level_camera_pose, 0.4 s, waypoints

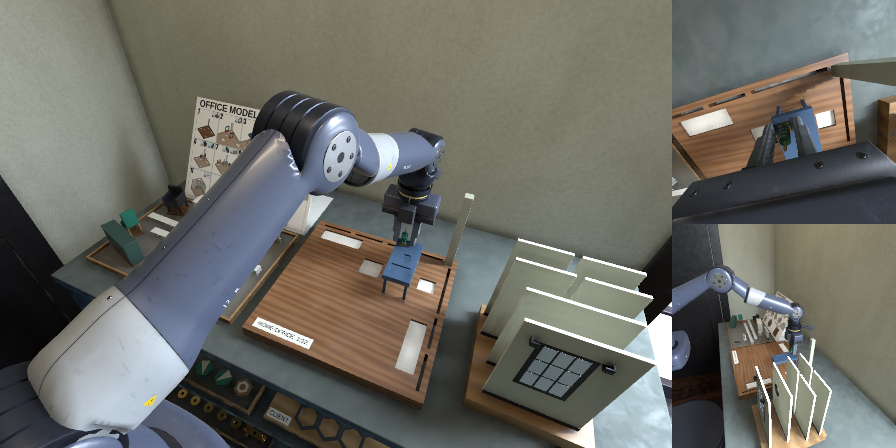R 164 550 599, 0 100 0, 91 0 -41, 28. Base. Camera 660, 1 65 76, 100 -1 0
R541637400500600500591500459028 B500500500

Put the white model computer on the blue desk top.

R541634400500600500592500460028
